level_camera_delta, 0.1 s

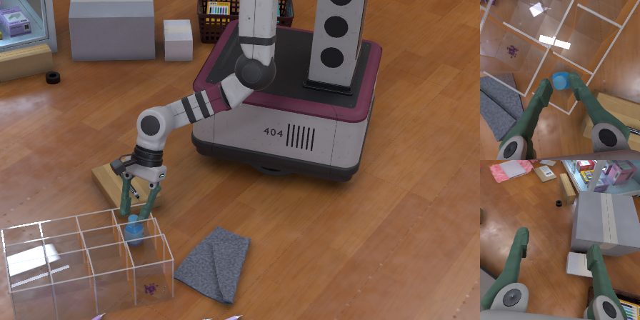R -115 991 2094, -77 61 -20, -10 19 98, 100. L -179 1188 1330, -21 91 -36, -88 -1 48, 29. Camera 1275, 3 61 79, 100 -5 0

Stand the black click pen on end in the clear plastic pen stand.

L502472508510489499500
